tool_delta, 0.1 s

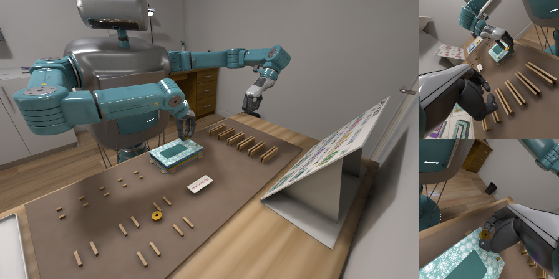R -78 368 636, 0 100 1, 42 0 91, 25, tips 15 27 124, 24 67 125, 6 66 125. L 171 288 685, 0 100 0, 70 0 72, 2, tips 18 -35 106, 18 -59 108, 6 -44 74. Base. Camera 1230, 2 52 86, 100 -4 0

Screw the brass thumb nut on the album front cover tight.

R500500500500500500493t500503500i500497500m500495500 L500500500t500500500i500500500m499500500
